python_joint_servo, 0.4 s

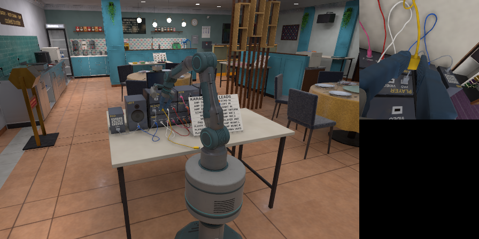R joints -22 10 106 15 50 0, 506 242 1017, 16 27 -95, -26 94 22, 18. Torso joints 65. Base. Camera -1000 402 1511, 92 -18 -36, -20 -98 -1
arm.servo_j([-0.382, 0.183, 1.841, 0.254, 0.870, -0.006])
arm.gripper.move(0.018)
torso.move(0.065)
base.move(0.000, 0.000, 0.000)

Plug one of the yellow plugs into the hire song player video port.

arm.servo_j([-0.335, 0.286, 1.781, 0.278, 0.797, 0.007])
arm.gripper.move(0.000)
